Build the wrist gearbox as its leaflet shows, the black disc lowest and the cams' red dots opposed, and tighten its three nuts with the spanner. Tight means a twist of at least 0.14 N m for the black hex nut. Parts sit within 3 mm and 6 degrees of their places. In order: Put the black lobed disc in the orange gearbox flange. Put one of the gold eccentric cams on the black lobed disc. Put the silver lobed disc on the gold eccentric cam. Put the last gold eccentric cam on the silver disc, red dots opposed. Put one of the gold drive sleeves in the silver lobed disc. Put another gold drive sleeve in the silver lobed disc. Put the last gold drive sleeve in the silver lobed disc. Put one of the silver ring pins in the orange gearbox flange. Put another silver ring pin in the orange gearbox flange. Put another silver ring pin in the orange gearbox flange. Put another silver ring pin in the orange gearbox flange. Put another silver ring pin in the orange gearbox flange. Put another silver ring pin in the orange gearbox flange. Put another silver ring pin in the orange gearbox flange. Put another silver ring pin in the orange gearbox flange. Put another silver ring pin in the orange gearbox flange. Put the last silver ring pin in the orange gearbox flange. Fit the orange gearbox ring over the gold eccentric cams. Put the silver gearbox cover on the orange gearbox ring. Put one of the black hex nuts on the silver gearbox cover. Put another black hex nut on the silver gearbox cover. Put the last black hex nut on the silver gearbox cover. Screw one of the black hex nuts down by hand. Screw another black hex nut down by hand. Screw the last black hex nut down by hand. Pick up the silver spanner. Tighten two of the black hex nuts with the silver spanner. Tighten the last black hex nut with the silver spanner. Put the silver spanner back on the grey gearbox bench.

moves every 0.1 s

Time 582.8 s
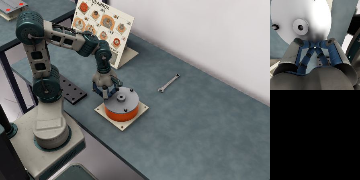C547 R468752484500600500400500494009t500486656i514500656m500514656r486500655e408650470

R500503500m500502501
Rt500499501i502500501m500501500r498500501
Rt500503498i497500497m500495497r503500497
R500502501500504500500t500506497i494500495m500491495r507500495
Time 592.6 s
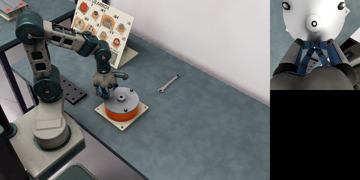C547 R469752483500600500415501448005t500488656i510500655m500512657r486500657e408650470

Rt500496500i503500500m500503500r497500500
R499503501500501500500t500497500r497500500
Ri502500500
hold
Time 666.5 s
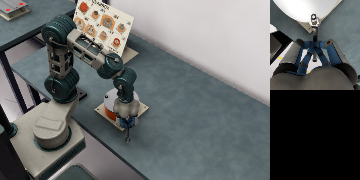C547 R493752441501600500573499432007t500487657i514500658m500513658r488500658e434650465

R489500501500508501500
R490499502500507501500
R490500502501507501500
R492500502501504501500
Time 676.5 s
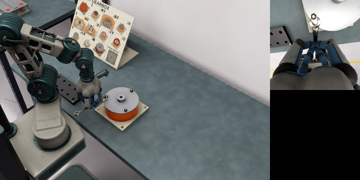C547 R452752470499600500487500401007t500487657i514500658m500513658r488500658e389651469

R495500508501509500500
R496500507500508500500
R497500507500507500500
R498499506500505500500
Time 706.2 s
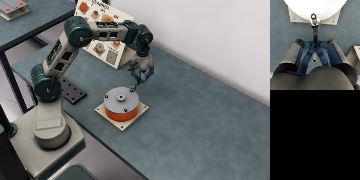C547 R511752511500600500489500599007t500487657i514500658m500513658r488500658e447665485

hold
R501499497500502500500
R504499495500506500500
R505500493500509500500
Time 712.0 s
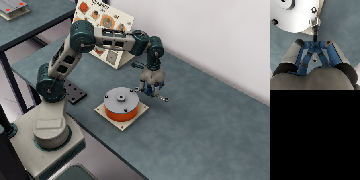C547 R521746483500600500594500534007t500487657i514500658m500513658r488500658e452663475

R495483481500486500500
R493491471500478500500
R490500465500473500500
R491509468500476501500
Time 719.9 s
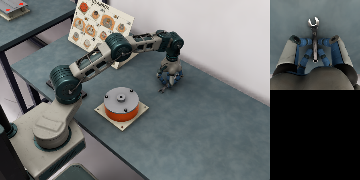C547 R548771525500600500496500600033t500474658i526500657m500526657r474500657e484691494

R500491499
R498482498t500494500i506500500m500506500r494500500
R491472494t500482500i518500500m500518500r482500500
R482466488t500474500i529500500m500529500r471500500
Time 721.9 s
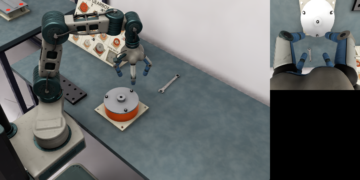C547 R499724490500600500496500600090t500446658i555500657m500555657r445500657e429653474

hold
hold
hold
hold
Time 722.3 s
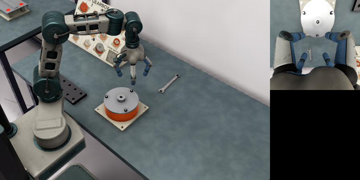C547 R499724490500600500496500600090t500446658i555500657m500555657r445500657e429653475

hold
hold
hold
hold
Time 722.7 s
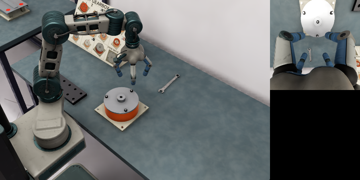C547 R499724490500600500496500600090t500446658i555500657m500555657r445500657e429653475

done
